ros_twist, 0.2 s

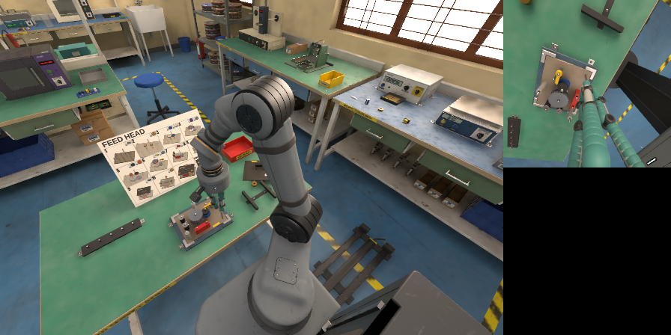R 419 -29 111, 0 0 -100, -42 -91 0, 13. Base. Camera 5 122 762, 56 -40 -72, -58 -81 0

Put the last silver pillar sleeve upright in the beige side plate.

twist: {linear: {x: 0.001, y: 0.000, z: -0.027}, angular: {x: 0.00, y: 0.00, z: 0.00}}
gripper: {position: 0.007}
cmd_vel: {linear: {x: 0.000, y: 0.000}, angular: {z: 0.00}}
